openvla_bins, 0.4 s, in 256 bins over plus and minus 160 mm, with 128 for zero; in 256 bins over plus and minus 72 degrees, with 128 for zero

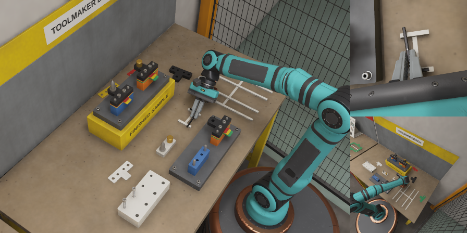R 78 -7 1695, -35 92 20, -88 -39 26, 6. Camera 1292, 7 -65 -76

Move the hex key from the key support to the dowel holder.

129 122 121 128 128 128 0
